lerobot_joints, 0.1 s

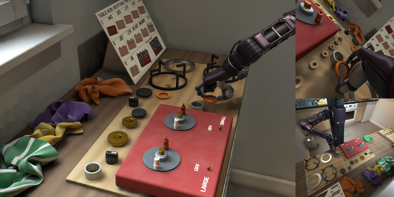R joints 92 57 -113 116 45 -51 68, 499 -177 48, 0 0 -100, 98 20 0, 26, tips 13 13 91, 13 67 92, 5 37 55, -9 35 49, -18 34 45. Torso joints 588. Base. Camera 201 756 586, 44 -76 -49, -87 -50 0
{"j1.pos": 92.4, "j2.pos": 57.0, "j3.pos": -112.8, "j4.pos": 116.3, "j5.pos": 45.4, "j6.pos": -50.7, "j7.pos": 67.5, "grip.pos": 32, "thumb_x.pos": 13.3, "thumb_y.pos": 13.1, "thumb_z.pos": 90.7, "index_x.pos": 13.3, "index_y.pos": 66.6, "index_z.pos": 91.7, "middle_x.pos": 5.2, "middle_y.pos": 37.0, "middle_z.pos": 54.8, "ring_x.pos": -8.6, "ring_y.pos": 34.6, "ring_z.pos": 49.2, "little_x.pos": -18.2, "little_y.pos": 34.0, "little_z.pos": 44.7, "t1.pos": 588.3, "forward.pos": 0.0, "left.pos": 0.0, "turn_left.pos": 0.0}

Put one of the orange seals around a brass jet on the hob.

{"j1.pos": 95.3, "j2.pos": 51.7, "j3.pos": -111.5, "j4.pos": 118.5, "j5.pos": 48.6, "j6.pos": -55.2, "j7.pos": 70.5, "grip.pos": 14, "thumb_x.pos": 13.6, "thumb_y.pos": 17.4, "thumb_z.pos": 89.7, "index_x.pos": 14.3, "index_y.pos": 59.6, "index_z.pos": 89.7, "middle_x.pos": 5.2, "middle_y.pos": 37.8, "middle_z.pos": 53.2, "ring_x.pos": -8.6, "ring_y.pos": 34.8, "ring_z.pos": 48.0, "little_x.pos": -18.2, "little_y.pos": 35.0, "little_z.pos": 42.7, "t1.pos": 590.9, "forward.pos": -0.1, "left.pos": -0.2, "turn_left.pos": 0.0}
